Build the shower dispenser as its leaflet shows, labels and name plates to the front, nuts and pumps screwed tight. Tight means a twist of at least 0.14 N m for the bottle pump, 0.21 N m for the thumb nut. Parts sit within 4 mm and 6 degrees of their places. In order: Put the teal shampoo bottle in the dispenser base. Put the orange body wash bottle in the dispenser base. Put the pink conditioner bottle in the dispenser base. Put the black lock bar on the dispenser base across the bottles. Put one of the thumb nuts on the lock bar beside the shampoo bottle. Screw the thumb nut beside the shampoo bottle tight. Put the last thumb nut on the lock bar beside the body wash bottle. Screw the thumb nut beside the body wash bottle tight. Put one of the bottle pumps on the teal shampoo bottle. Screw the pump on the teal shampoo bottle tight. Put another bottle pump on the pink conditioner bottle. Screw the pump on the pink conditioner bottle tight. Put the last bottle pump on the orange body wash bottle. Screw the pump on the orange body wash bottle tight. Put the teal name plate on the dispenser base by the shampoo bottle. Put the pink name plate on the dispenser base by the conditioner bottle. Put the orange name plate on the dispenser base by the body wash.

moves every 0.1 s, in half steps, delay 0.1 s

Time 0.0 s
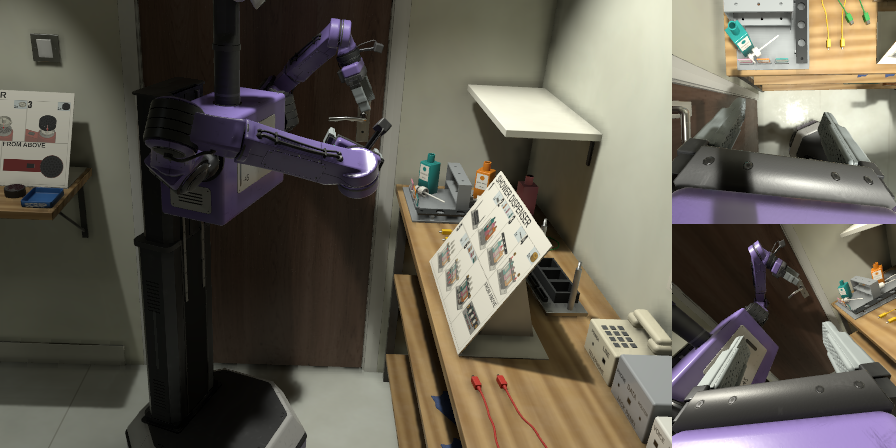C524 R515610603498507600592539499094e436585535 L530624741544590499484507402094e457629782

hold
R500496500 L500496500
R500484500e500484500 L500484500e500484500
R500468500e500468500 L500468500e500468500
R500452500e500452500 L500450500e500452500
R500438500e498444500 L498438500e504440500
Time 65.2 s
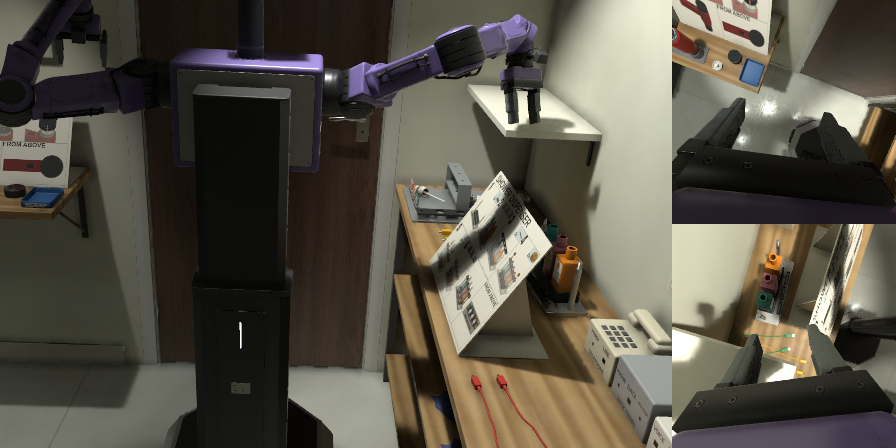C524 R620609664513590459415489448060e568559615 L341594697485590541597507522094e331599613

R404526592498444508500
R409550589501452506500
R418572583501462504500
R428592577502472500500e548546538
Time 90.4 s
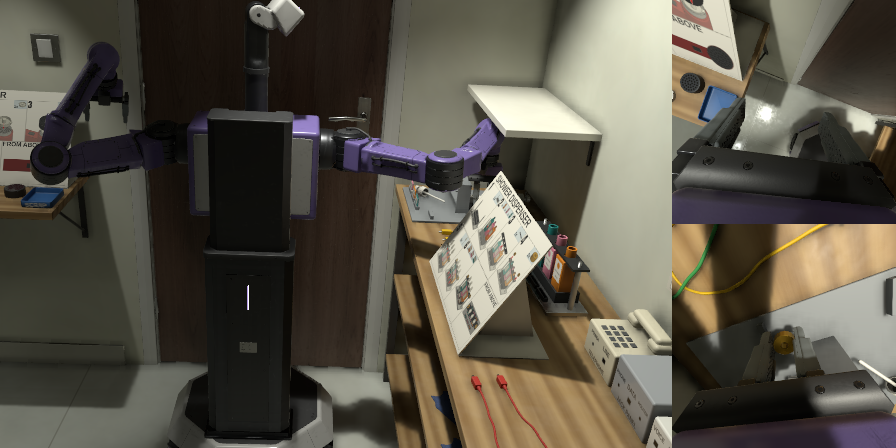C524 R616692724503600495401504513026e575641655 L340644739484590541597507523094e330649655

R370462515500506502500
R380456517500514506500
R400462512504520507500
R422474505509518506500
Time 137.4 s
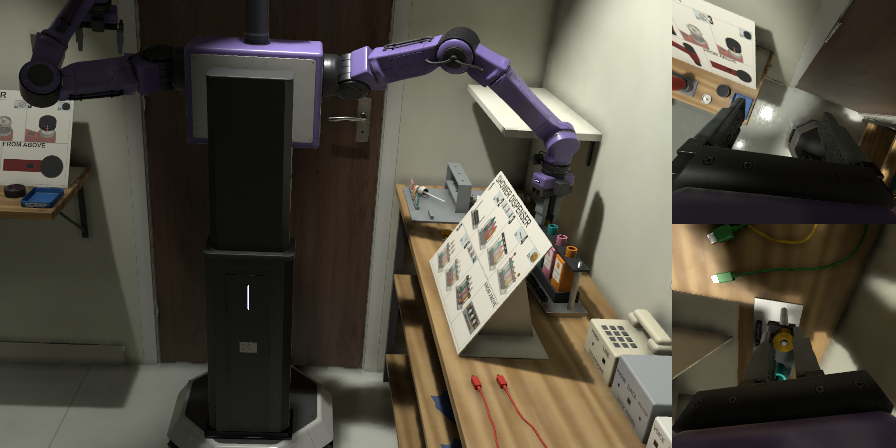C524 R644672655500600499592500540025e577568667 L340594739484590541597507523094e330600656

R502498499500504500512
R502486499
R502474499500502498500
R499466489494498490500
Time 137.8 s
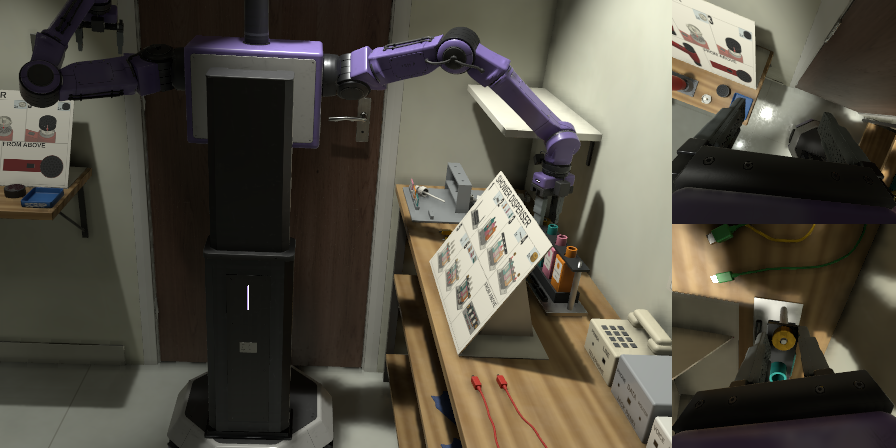C524 R645672655500600499592500538037e577568667 L340594739484590541597507523094e330600656

R493464478490492483493
R490468465482486475500
R490472456479480470500
R493470447472470470500
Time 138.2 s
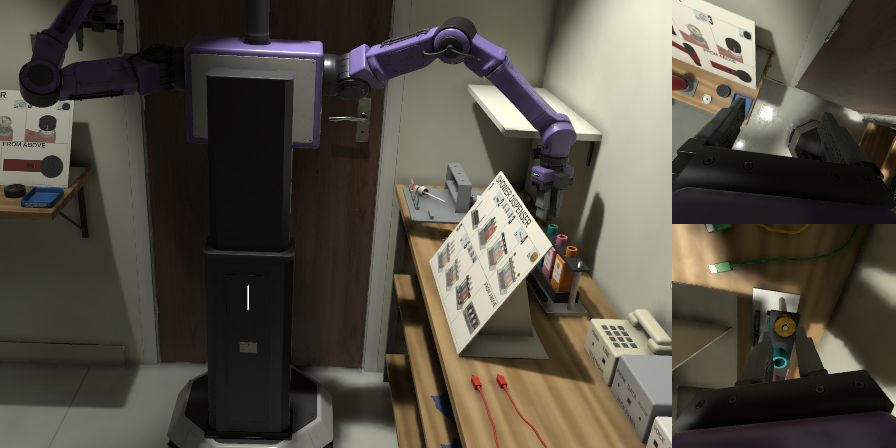C524 R644666652508600495591495541030e573561667 L340594739484590541597507523094e330600656

R497464439468458473500
R503450433462438486500e466464489
R511438433460420504500e467478475
R516430446465410522500e476492473
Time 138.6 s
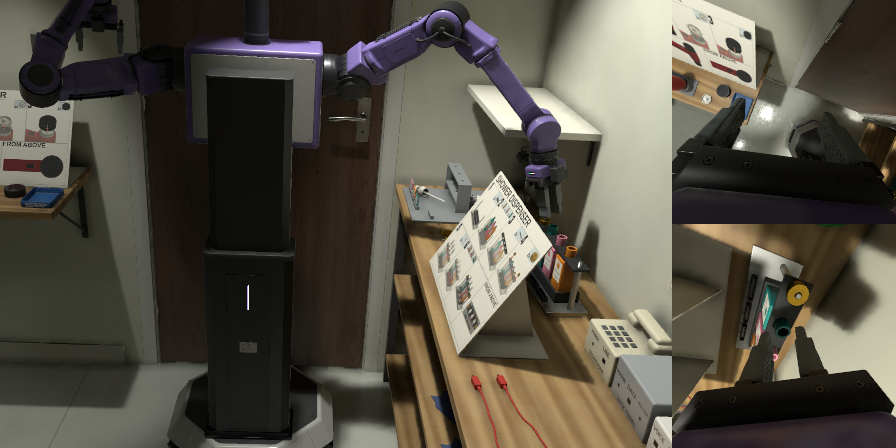C524 R643662644524596483581490557030e568553667 L340594739484590541597507523094e330600656

R518428463474406537500e493502486
R518432486484406546500e501512488
R517432504492408548500e506520483
R514432520498410547500
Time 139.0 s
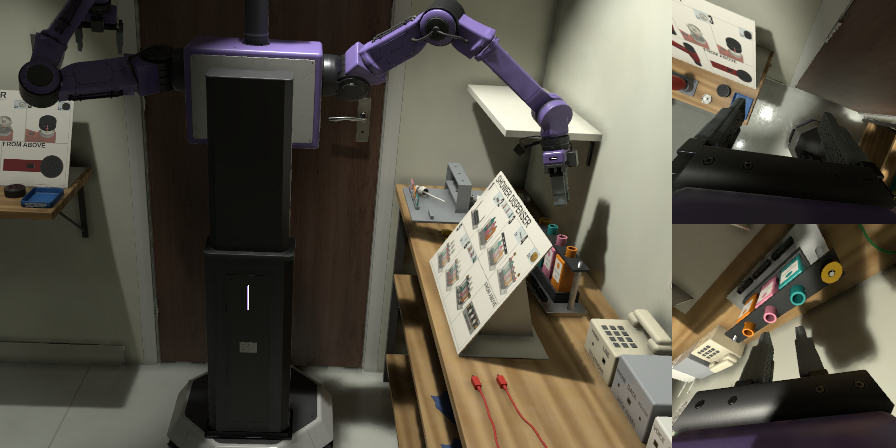C524 R646649635521595478537513592030e565552664 L339594739484590541597507523094e330600656

R509430529503412546500
R505426538507410545500
R504420549510408542500
R503412563511406538500
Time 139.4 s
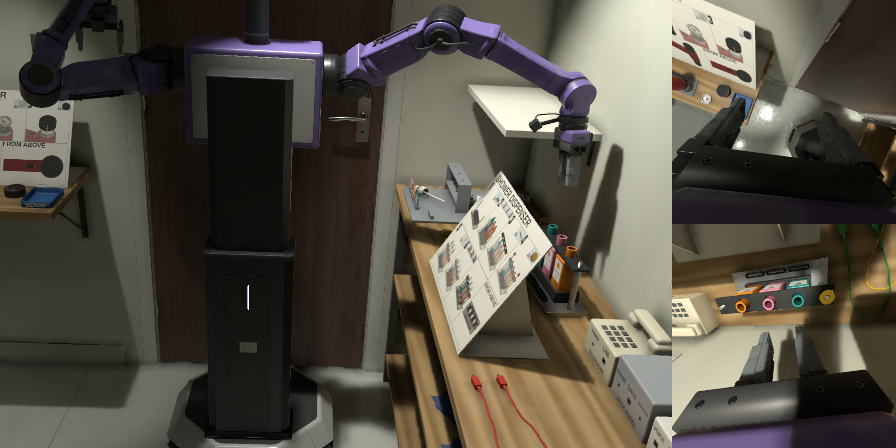C524 R648638640504599485483515597030e567557661 L340594739484590541597507523094e330600656

R499404576512406534500
R494400587512408528500
R489400594513414522500
R483404601513422514500
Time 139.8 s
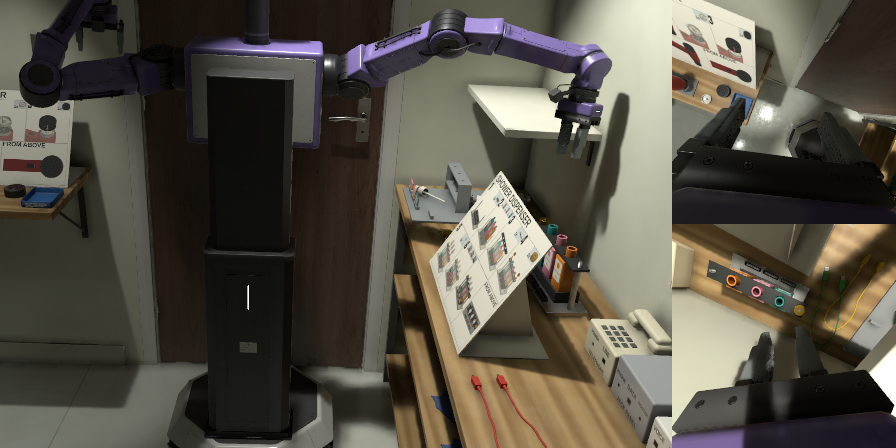C524 R648622651491599490434502575030e570558664 L340594739484590541597507523094e330600656

R475412607513432507500e476466504
R463422612512444501500e465460493
R452436616511452499500e458468479
R442452613511464497500e467508444
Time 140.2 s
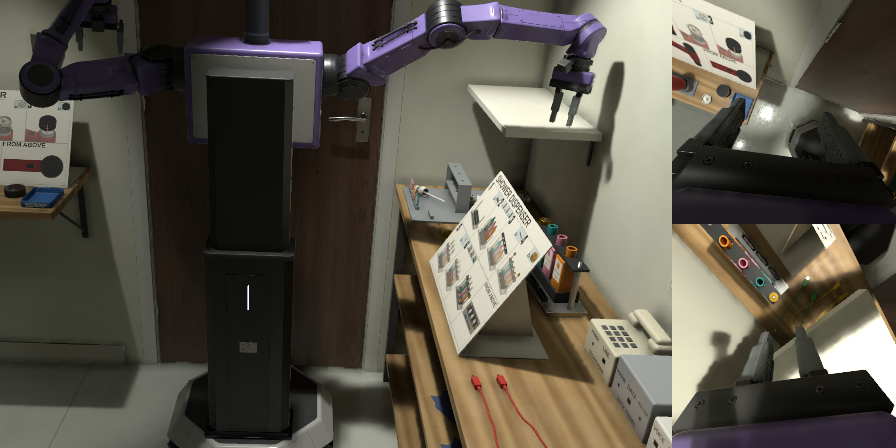C524 R645608668489599493409493542030e567553665 L340594739484590541597507523094e330600656

R437464612511472497500e480546425
R431476608512480495500e491572419
R426486605510486492500e496574433
R415500606510490494500e499566448
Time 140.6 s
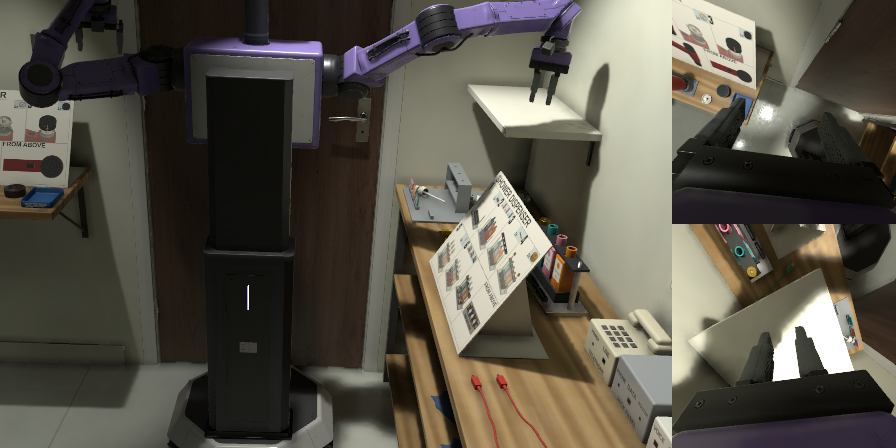C524 R634601686492600496403493523030e562557655 L339594739484590541597507523094e330600656

R407510606507492496500e504562462
R400524603506492500500e509560473
R397536596503492503500e513556483
R397550587503492505500e519560490
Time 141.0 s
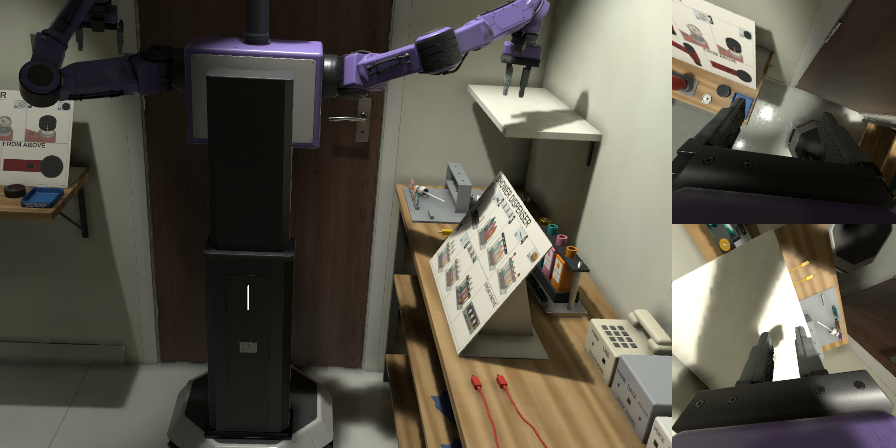C524 R620602703495600500402495517030e562567648 L339594739484590541597507523094e330600656

R399562582500492506500e520556495
R402576576500494506500e519552499
R406588569e516550500
R419594560500500500500e515552500
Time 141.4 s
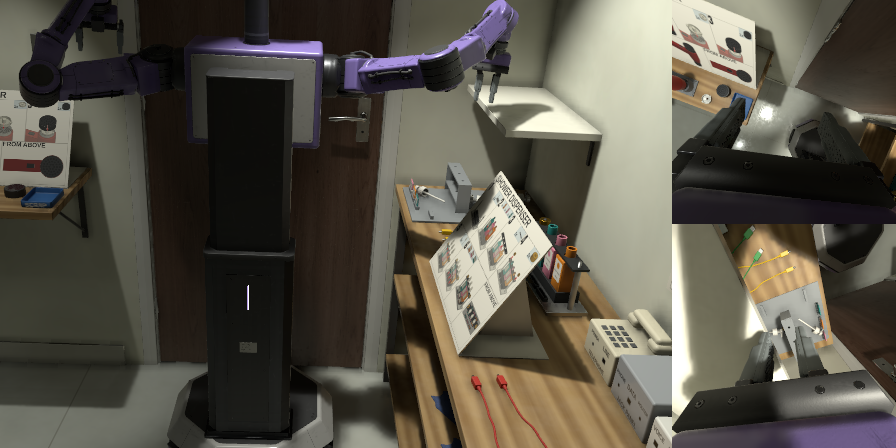C524 R604611716493600500401493512030e565576646 L340594739484590541597507523094e330599656

R436596550500502494500
R457586539501504490500
R473572526499506487500
R485548517501504490500
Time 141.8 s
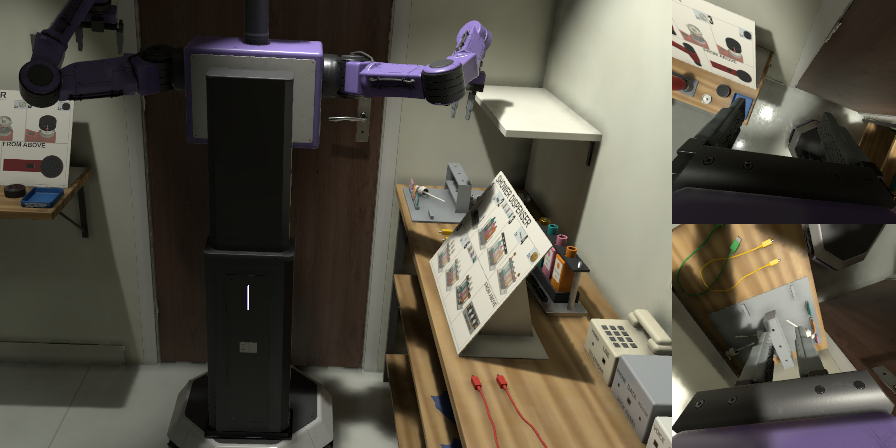C524 R593627724496600500401496513030e567584646 L339594739484590541597507523094e330600656

hold
R497510503
hold
hold
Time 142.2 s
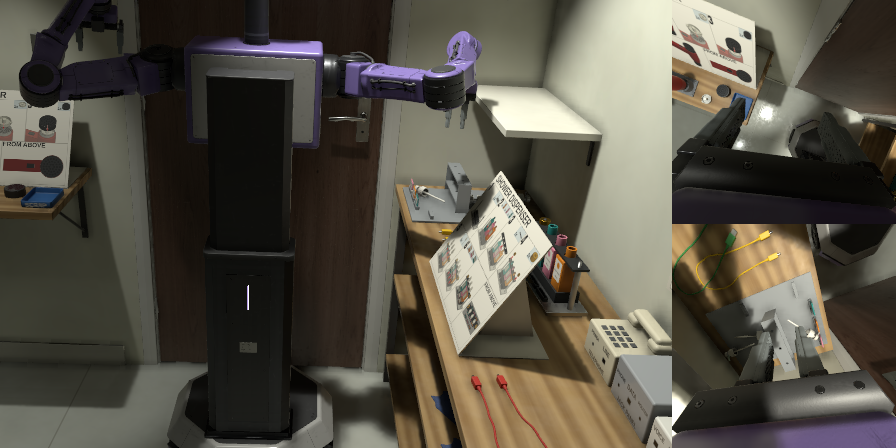C524 R591633726500600500401500514030e568587646 L340594739484590541597507523094e330600656

hold
hold
R500506500e500508500 L500508500e500504498
R500518500e500520500 L500518500e500516498
R500532500e500532500 L500532500e500530498
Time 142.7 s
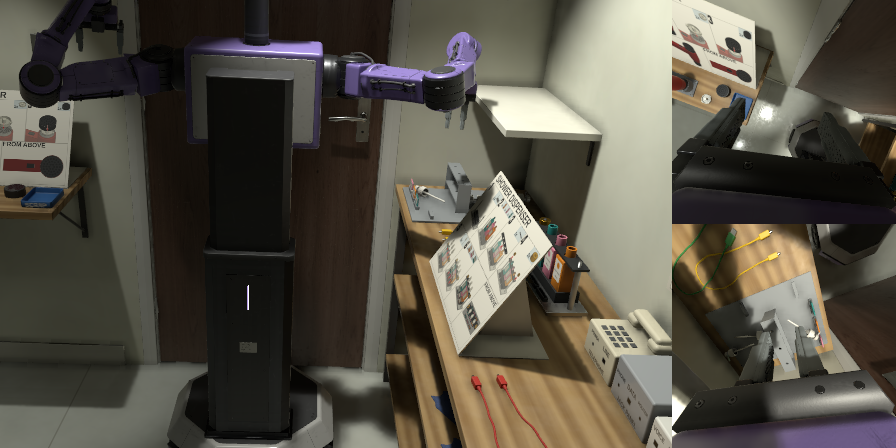C524 R591633726500600500401500514030e568587646 L340595739484590541597507523094e330600656

R500544500e500546500 L500544500e500544500
R500558500e500556500 L500558500e500556498
R500568500e500564500 L500568500e503566497
R500572500e500564500 L500572500e503568497
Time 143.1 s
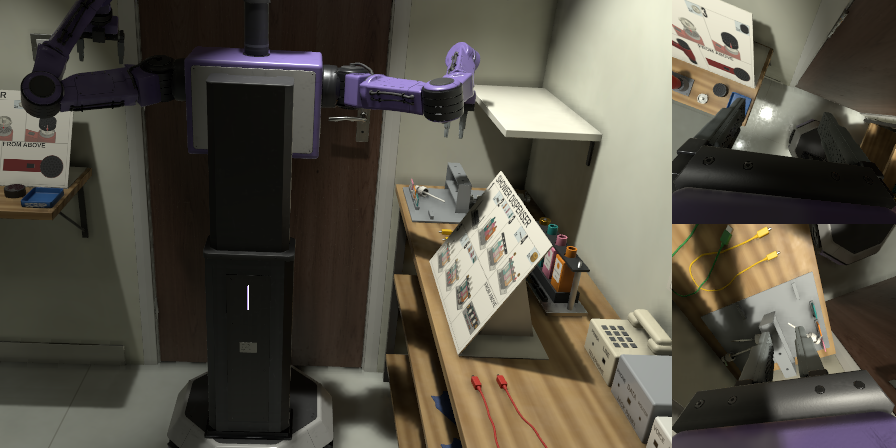C524 R591641726500600500401500515030e568594646 L340602739484590541597507523094e330606655

R500566500e500562500 L500566500e502566499
R500558500e500556500 L500558500e500556500
R500554500e500554500 L500554500e500554500
R500556500e500556500 L500556500e500554500
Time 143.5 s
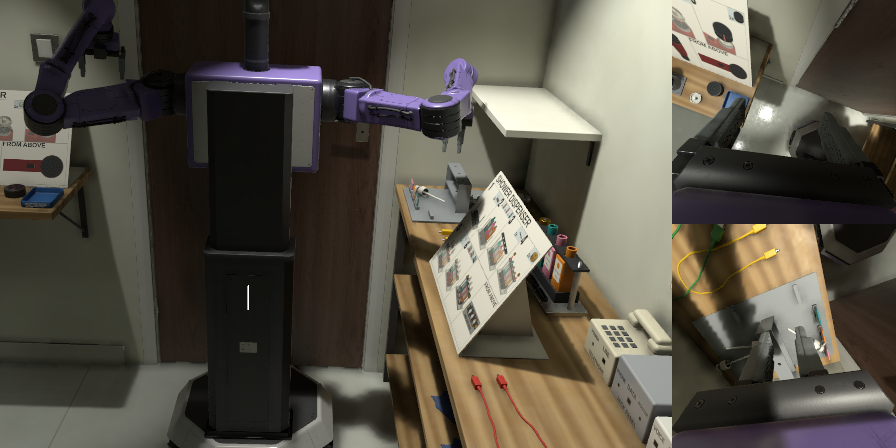C524 R591652726500600500401500515030e568604646 L340613739484590541597507523094e330617655

R500556500e500558500 L500556500e500556500
R500556500e500558500 L500558500e500556500
R500556500e500558500 L500556500e500558502
R500552500e500554500 L500552500e500554502
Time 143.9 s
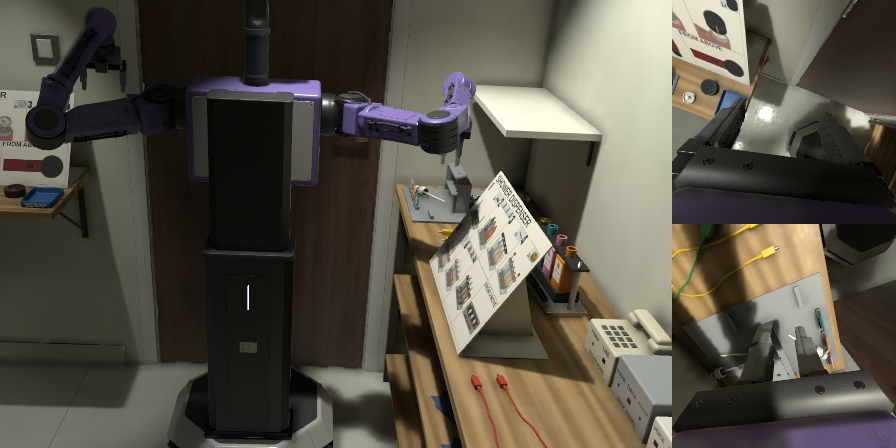C524 R591661726500600500401500515030e568613646 L340622739484590541597507523094e330626655

R500548500e500550500 L500548500e500550502
R500548500e500546500 L500548500e500548500
R500548500e500546500 L500548500e500548500
R500548500e500546500 L500548500e500546500
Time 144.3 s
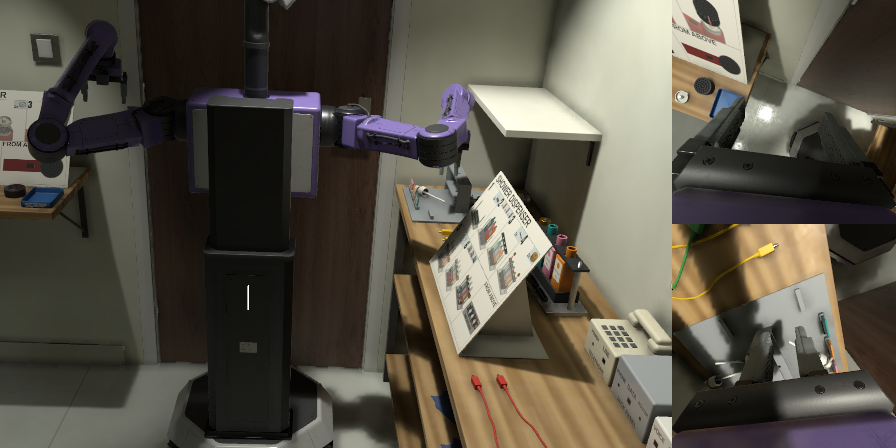C524 R591669726500600500401500514030e568622646 L340631739484590541597507523094e330635655

R500550500e500550500 L500550500e500548500
R500552500e500554500 L500552500e500552500
R500550500e500552500 L500550500e500552502
R500542500e500546500 L500542500e498544501
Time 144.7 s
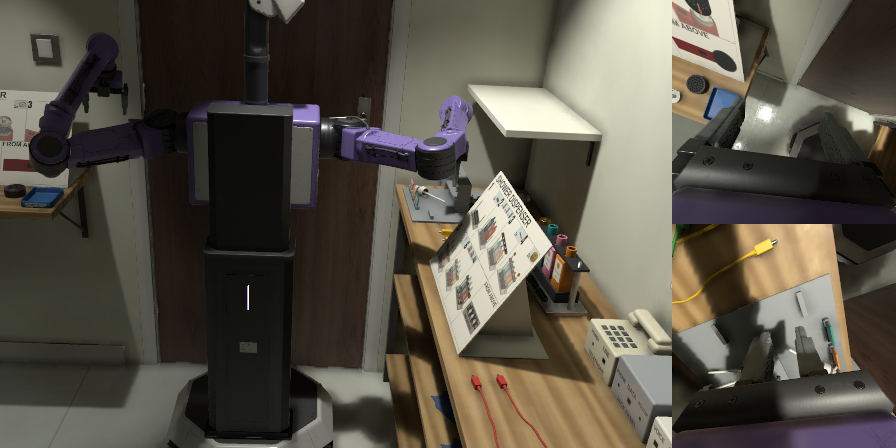C524 R591678726500600500401500515030e568630646 L340639739484590541597507523094e330643655

R500530500e500536500 L500530500e497532503
Re500524500
hold
hold
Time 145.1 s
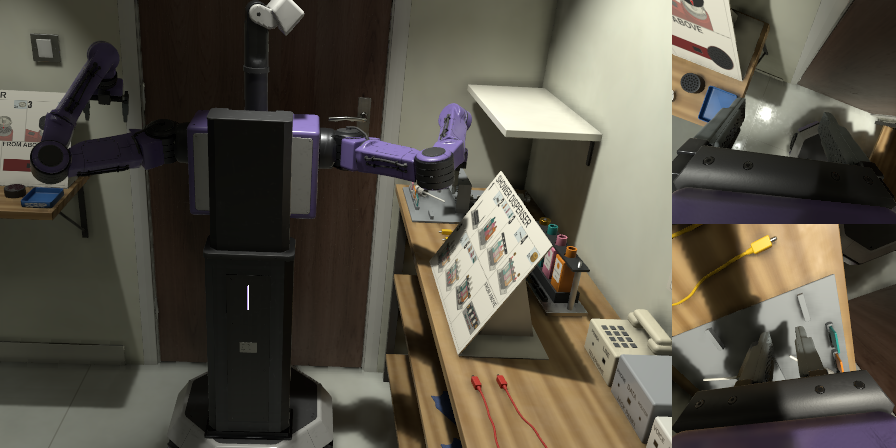C524 R591682726500600500401500514030e568636646 L340643739484590541597507523094e330649655

L500502500
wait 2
R500502498498502500500
R506512493495506503500
R511524488490512508500
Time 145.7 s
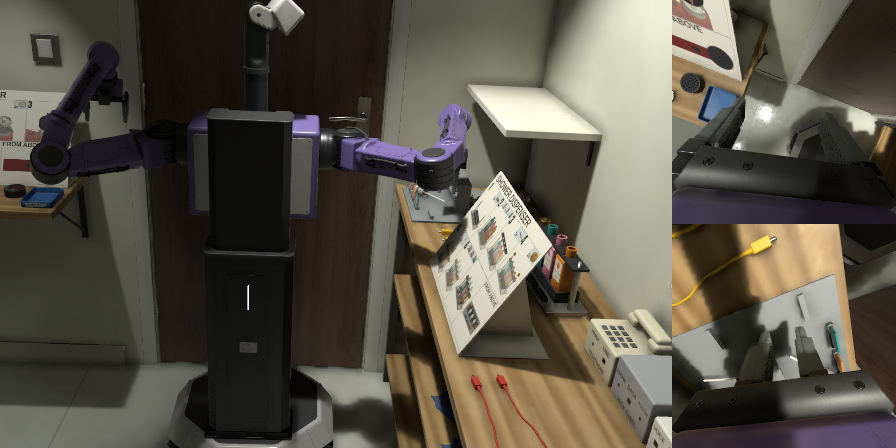C524 R592683726500600499401500515030e568637646 L340644739484590541597507523094e330649655

R528542478488526514500
R546554472489542518500
R561552470497560520500
R572538475506576518500
